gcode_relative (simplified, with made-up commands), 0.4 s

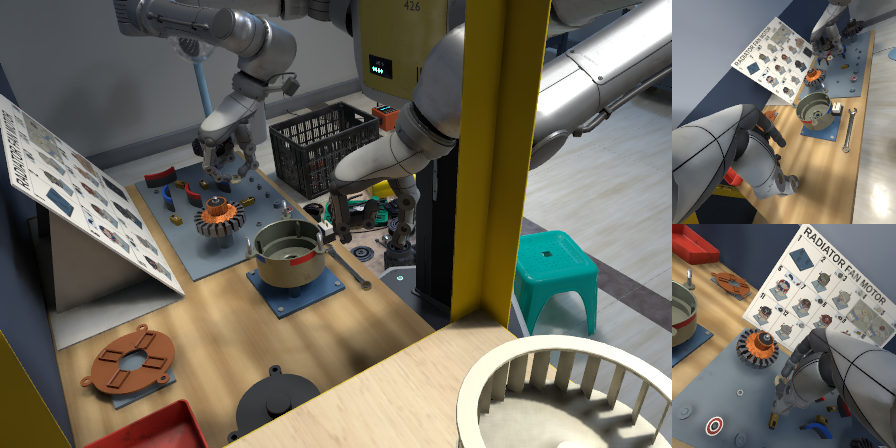R 504 -62 89, -1 0 -100, 97 -24 -1, 4, tips 17 36 122, 18 65 124, 7 47 72, -11 44 64. L 550 321 165, 0 0 -100, -58 82 0, 31, tips 13 -18 134, 16 -83 135, 7 -47 80, -11 -44 71. Base. Camera 930 704 553, -53 -63 -56, -72 69 -8

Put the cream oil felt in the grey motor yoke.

T1 G91 G1 X2.8 Y32.1 Z20.8 A0.0 B0.0 C0.2 S0.0
T2 G91 G1 X0.0 Y0.0 Z0.0 A0.0 B0.0 C0.0 S30.6
